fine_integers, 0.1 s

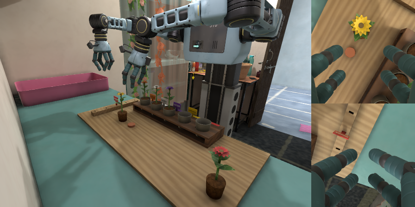R 490 -368 238, 0 0 -100, 42 -91 0, 13, tips 19 -15 131, 19 15 131, -19 14 131, -19 -14 131. L 489 -111 208, 15 -30 -94, -88 -47 1, 48, tips 19 32 131, 19 -32 131, -19 -32 131, -19 32 131. Base. Camera 869 454 368, -63 -69 -36, -74 67 0
48999,-36809,23773,-30641,-6787,2,1306,1853,-1453,13120,1857,1473,13126,-1857,1442,13070,-1857,-1441,13098,48853,-11112,20830,25177,-15023,4223,4802,1871,3209,13105,1857,-3213,13108,-1857,-3178,13092,-1857,3194,13127,0,0,0

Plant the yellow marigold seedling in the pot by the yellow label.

48988,-36752,23778,-30647,-6790,14,1356,1853,-1489,13070,1857,1567,13131,-1857,1447,13066,-1857,-1513,13088,49403,-11815,19105,25332,-14693,4606,4830,1871,3251,13096,1857,-3219,13102,-1857,-3186,13087,-1857,3199,13121,-12,-3,0
